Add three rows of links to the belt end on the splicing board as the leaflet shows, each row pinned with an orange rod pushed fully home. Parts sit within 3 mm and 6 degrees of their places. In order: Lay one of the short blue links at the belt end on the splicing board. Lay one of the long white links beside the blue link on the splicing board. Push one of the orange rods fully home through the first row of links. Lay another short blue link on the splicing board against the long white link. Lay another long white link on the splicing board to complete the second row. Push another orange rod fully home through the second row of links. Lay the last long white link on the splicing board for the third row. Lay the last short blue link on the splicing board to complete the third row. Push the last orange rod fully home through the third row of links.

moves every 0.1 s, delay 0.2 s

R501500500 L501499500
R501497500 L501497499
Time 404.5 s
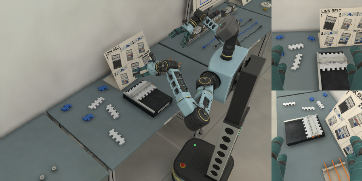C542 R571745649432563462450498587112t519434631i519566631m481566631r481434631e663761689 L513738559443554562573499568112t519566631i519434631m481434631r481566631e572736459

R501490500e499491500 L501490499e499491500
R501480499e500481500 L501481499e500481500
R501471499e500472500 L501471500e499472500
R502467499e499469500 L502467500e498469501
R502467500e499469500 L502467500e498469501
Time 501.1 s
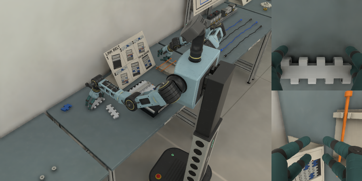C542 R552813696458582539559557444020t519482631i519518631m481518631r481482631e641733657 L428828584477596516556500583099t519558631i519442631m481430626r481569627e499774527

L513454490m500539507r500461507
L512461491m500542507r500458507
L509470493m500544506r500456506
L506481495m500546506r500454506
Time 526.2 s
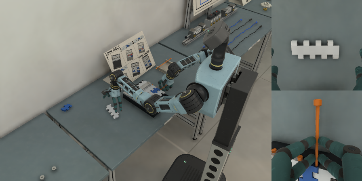C542 R550820611476594524570534438002t519491630i519510630m481509630r481490630e628766638 L461815564483598488444500583112t519579624i519421623m481421623r481579623e527771518

hold
Ri500504501r500496501
Ri500502501r500498501
R503499502
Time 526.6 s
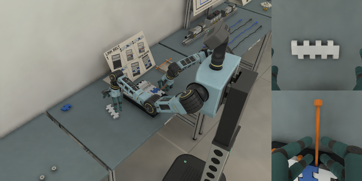C542 R550820611476594524570534438016t519484631i519516630m481515631r481484630e628766638 L461815564483598488444500583112t519579624i519421623m481421623r481579623e527771518

R507499506m500501500
R515498514
R524497523
R532496531500501500500
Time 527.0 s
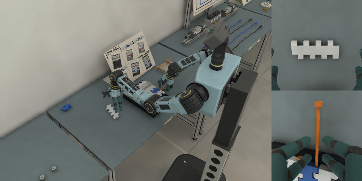C542 R551820612476594524570534438019t519482631i519518631m481517631r481482631e629765639 L461815564483598488444500583112t519579624i519421623m481421623r481579623e527771518

R537497536
R537497536500502501500
R534498533
R527498526499501501500
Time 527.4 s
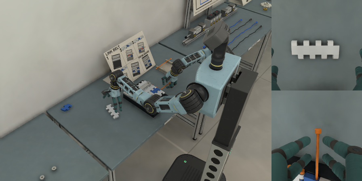C542 R559819621475594524570534437020t519482631i519518631m481518631r481482631e640759642 L461815564483598488444500583112t519579624i519421623m481421623r481579623e527771518

R520499519499501500500
R513499512
hold
hold
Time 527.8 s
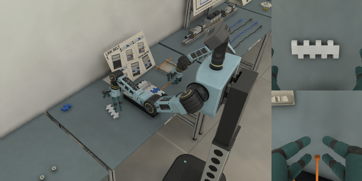C542 R568819630475594523569534436020t519482631i519518631m481518631r481482631e652750643 L461815564483598488444500583112t519579624i519421623m481421623r481579623e527770518

hold
hold
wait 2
R496498503
R491497507
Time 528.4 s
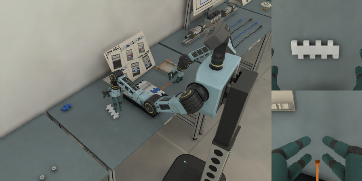C542 R570819632475594523569534436020t519482631i519518631m481518631r481482631e654748643 L461815564482598488444500583112t519579624i519421623m481421623r481579623e527770518

R487497505
R486498500
R483498490
R480499482e476516500
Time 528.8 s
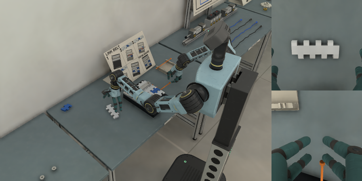C542 R567819634475594523569534436020t519482631i519518631m481518631r481482631e652749643 L461815564482598488444500583112t519579624i519421623m481421623r481579623e527770518

R476499475e470519499
R473499472
R472499470
R472499470
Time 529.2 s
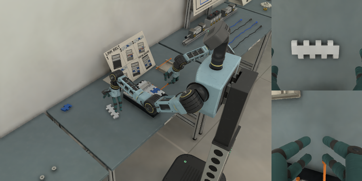C542 R561818629475594523569534436020t519482631i519518631m481518631r481482631e646754643 L461815564482598488444500583112t519579624i519421623m481421623r481579623e527770518

R473499471
R476499473
R481499478
R486499483
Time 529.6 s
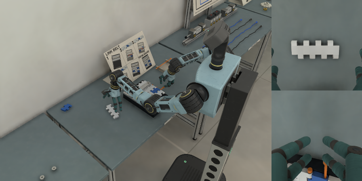C542 R552819620476594523569534436020t519482631i519518631m481518631r481482631e635761641 L461815564482598488444500583112t519579624i519421623m481421623r481579623e527770518

R490499487
R493499491
R495499494
R498499497
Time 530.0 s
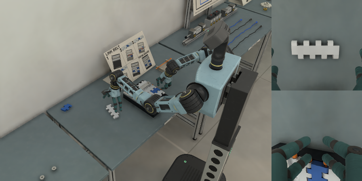C542 R547818615475594523569534436020t519482631i519518631m481518631r481482631e628764639 L461815564482598488444500583112t519579624i519421623m481421623r481579623e527770518

R503499500
R507499502
R513498501
R517497498
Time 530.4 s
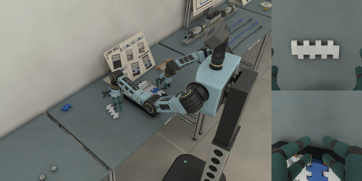C542 R547818614475594523569534436020t519482631i519518631m481518631r481482631e627765639 L461815564482598488444500583112t519579624i519421623m481421623r481579623e527770518

R517496496
R514496495
R509497496
hold
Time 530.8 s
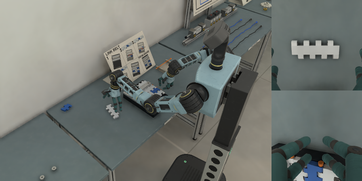C542 R551817614475594523569534436020t519482631i519518631m481518631r481482631e630764640 L461815564483598488444500583112t519579624i519421623m481421623r481579623e527770518

hold
hold
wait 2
R505497505 L499505497
R509494513 L497511495
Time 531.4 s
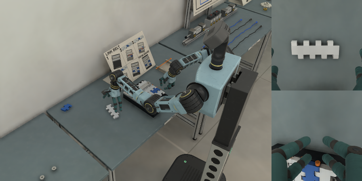C542 R553817613475594523569534436020t519482631i519518631m481518631r481482631e632763640 L461815564483598488444500583112t519579624i519421623m481421623r481579623e527770518

R514490522 L493521492500499500500
R517488527 L491527491
R516489525 L491531491
R512491520 L492530491
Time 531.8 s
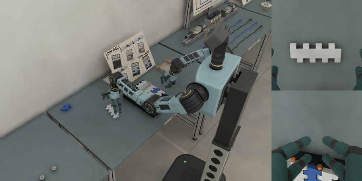C542 R555815618475594523569534436020t519482631i519518631m481518631r481482631e635761641 L460819562483598488444500583112t519579624i519421623m481421623r481579623e527770518

R507494511 L494524493
L496517495
R502498501 L498509496
hold
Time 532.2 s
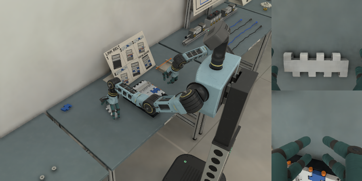C542 R559813624475594523569534436020t519482631i519518631m481518631r481482631e642756643 L457828560483598488443500582112t519579624i519421623m481421623r481579623e525769517

L500501498
hold
hold
R500500499
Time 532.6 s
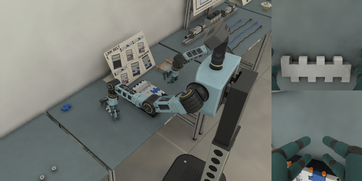C542 R559812624475594523569534436020t519482631i519518631m481518631r481482631e642755643 L457830560483598488443500582112t519579624i519421623m481421623r481579623e525769517

Rt500494500i500507500m500507500r500493500 Lt500493505i500507505m500506504r500494504
R500499501501496499500t500482500i500519500m500518500r500481500 Lt500487508i500513508m500512508r500488508
R501498503502492498500t500471500i500530500m500530500r500470500 Lt500486507i500513507
R501497506503487497500t500464500i500537500m500537500r500463500 Lt500485503i500514504m500512505r500488505
R501497507504484495500t500470500i500531500m500531500r500469500 Lt500497501i500505502m500505502r500495502
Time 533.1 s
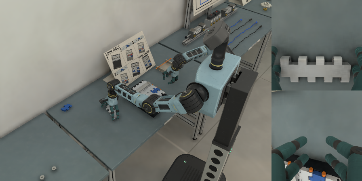C542 R559813625475594523570534437040t519471631i519527632m481527631r481473632e642755643 L456830560483598488443500582112t519570629i519428628m481427627r481573627e525769517

R501496509505480494500t500482500i500523499m500523499r500477499 Lt500491503i500516505m500519506r500482506
R501495510505478494500t500490499 Lt500482504i500531505m500535507r500465507
R501495511506476494500 Lt500472504i500544502m500549506r500451506
R501495511506476494500 Lt500477502i500537500
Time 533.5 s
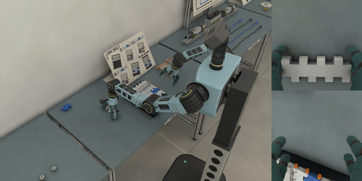C542 R559812627476594523582532452109t519437631i519563632m481562631r481437632e643753644 L456830560483598488443500582102t519560633i519441633m481429629r481570629e525769517

R500495511506476494500t500499500 Li500524498
R501496511506476494500 Lt500523495i500469494m500512502r500488502
R500495511507475494500 Lt500524495i500457493m500515502r500486502
R501495510507475495500 Lt500521495i500461494m500517502r500483502
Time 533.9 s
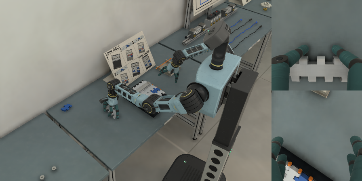C542 R560810631476595522593528477112t519434631i519566631m481566631r481434631e644751644 L457830560483598488443500582039t519534636i519479635m481430629r481569629e525769517

R501495510508475495500 Li500481496m500520504r500480504
R502495510508476496500 Lt500501500i500497500m500522505r500478505
R502495511509476497500 Li500502501m500524505r500476505
R502495511509476498500 L501498499m500527506r500473505
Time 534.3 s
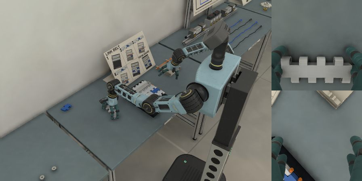C542 R560809635476594523597523506112t519434631i519566631m481566631r481434631e645749645 L456830560483598488443500582103t519558631i519439630m481430626r481570627e525769517

R502496511509476498500 L501493499m500529506r500471505
R501496511509476499500 L502486500m500531506r500469506
R502495511509476499500 L505478501i500501500m500534506r500467506e500502498
R502495510509475500500 L508474503m500536506r500465506
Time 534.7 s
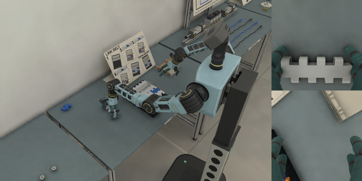C542 R560808638472593525592519533112t519434631i519566631m481566631r481434631e648746645 L456829560483598488443500582101t519558631i519441631m481431626r481569626e525769517

R502495510509475501500 L508476503m500538506r500463506
R502495510509475502500 L507481502m500541506r500460506
R502496511508476502500 Lm500543506r500458506
R502496511508476503500 Lm500545506r500456506
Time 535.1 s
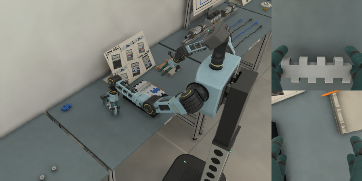C542 R560806642465590525580514559112t519434631i519566631m481566631r481434631e652743645 L458822561482598488443500582100t519558631i519442631m481431627r481569627e525770516

R502495511508476503500 L501498499m500547506r500453506
R502495511508476504500 Lm500549505r500451505
R502495511508475505500 Lm500551505r500449505
R502495511508476505500 Lm500553504r500447504
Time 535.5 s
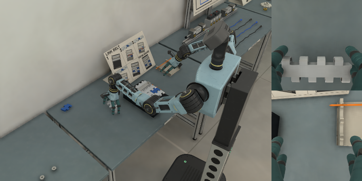C542 R560805646456587523561510579112t519434631i519566631m481566631r481434631e658739644 L459820561483598488443500582100t519558631i519442631m481431627r481569627e526771516

R502495512508476505500 Lm500554503r500446504
R502495511507477505500 Lm500555503r500445503
R501496509506480505500 Lm500555502
R501496508505483504500
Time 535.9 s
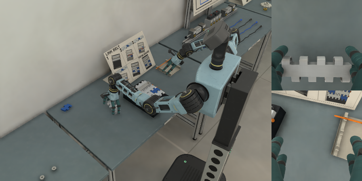C542 R561804650447583517537506593112t519434631i519566631m481566631r481434631e662735642 L459820562483598488443500582100t519558631i519442631m481431628r481569628e526770517

R501497506504486503500
R502497505504489503500
hold
R501499501502496501500
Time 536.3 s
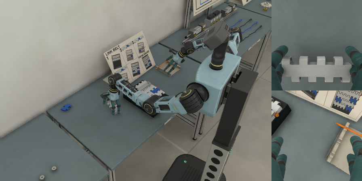C542 R561803653441580510519502598112t519434631i519566631m481566631r481434631e665732641 L459820562483598488443500582100t519558631i519442631m481431628r481569628e526770517

hold
R500499499
R500499498500500500500
hold
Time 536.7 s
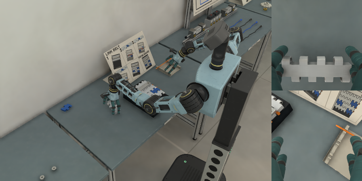C542 R561803653439579509514500599112t519434631i519566631m481566631r481434631e666732641 L459820561483598488443500582100t519558631i519442631m481431628r481569628e526770517

L502498499
L505492503500503500500
L509485509500508500500
L517475517500514500500
L525468522500520500500
L533466525500524500500
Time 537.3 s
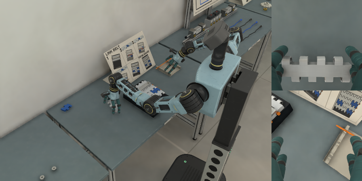C542 R561803653439579509514500599112t519434631i519566631m481566631r481434631e666732641 L460818563482598489445500584100t519558631i519442631m481431628r481569628e526771517

L539468524500526500500
L545474521500526499500
L549480518500527499500e516514499
L553488515500527499500
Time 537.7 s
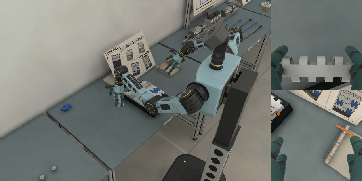C542 R561803653439579509514500599112t519434631i519566631m481566631r481434631e666732641 L469809570479598493466500594100t519558631i519442631m481431628r481569628e530773518

L556493512500527499500
L559497511500527499500
L560499510500527499500
L561501508500527499500
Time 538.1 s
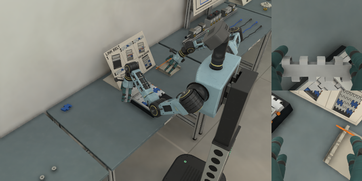C542 R561803653439579509514500599112t519434631i519566631m481566631r481434631e666732641 L484803576478598499495500600100t519558631i519442631m481431628r481569628e536778517

L561502506500527499500e515515487
L562504503500528499500e496510477
L563506498499528499500e486508472
L565511491499527499500e487509470
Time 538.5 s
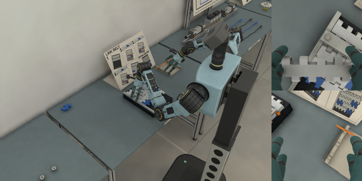C542 R561803653439579509514500599112t519434631i519566631m481566631r481434631e666732641 L503803580479598506524500597100t519558631i519442631m481431628r481569628e543784514

L565515486499526498500e498512472
L560518482499524498500
L553520482499521498500
L539524484500515498500
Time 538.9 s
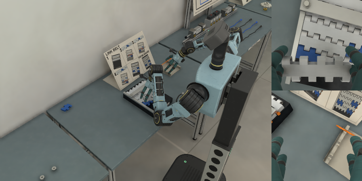C542 R561803653439579509514500599112t519434631i519566631m481566631r481434631e666732641 L523806579480597511551500586100t519558631i519442631m481431628r481569628e540788505

L526529488500510499500
L514528492
L507524495
R500499499 L503515497500501499500
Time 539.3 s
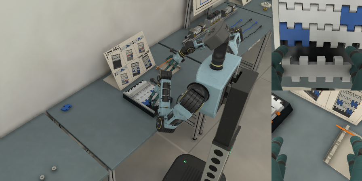C542 R561803653439579509514500599112t519434631i519566631m481566631r481434631e666732641 L537813575484598514567500574100t519558631i519442631m481431628r481569628e544792497

hold
hold
L500501499
hold
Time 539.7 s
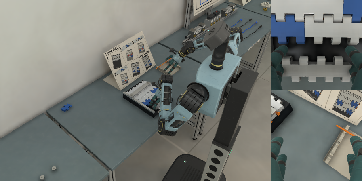C542 R561803653439579509514500599112t519434631i519566631m481566631r481434631e665732641 L539819574485598514568500573100t519558631i519442631m481431628r481569628e545793494

hold
hold
Lt500505500i500495500m500551506r500449506
Lt500517495i500483495m500537508r500463508
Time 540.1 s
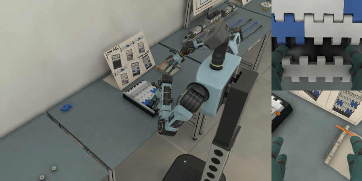C542 R561803653439579509514500599112t519434631i519566631m481566631r481434631e665732641 L539820574485598514568500573100t519558631i519442631m481431628r481569628e545793494

Lt500524489i500476489m500525507r500475507
Lm500522506r500478506
Lt500511493m500520506r500481506
Lm500517505r500484505
